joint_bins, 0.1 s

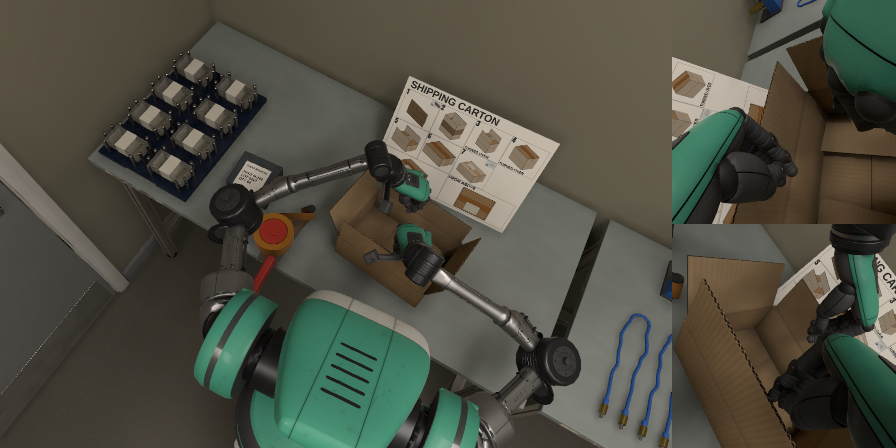R joints 85 34 -67 127 -123 93 -118, 420 1 1015, 0 0 -100, 93 37 0, 0, tips 13 53 120, 22 48 125, 3 50 125, -12 49 120, -28 90 109. L joints 84 34 -64 92 86 -73 -12, 544 27 1003, 0 0 -100, -42 91 0, 0, tips 12 -59 118, 19 -50 124, 3 -48 124, -12 -48 120, -27 -51 109. Torso joints 230. Base. Camera -80 20 2122, 41 12 -91, 44 -90 8

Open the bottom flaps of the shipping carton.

127 127 126 130 126 129 131 1 128 129 128 128 127 128 128 127 128 128 128 128 128 128 128 128 126 127 125 127 129 127 1 128 128 128 128 128 128 128 128 128 128 128 128 128 128 128 128 128 128 128
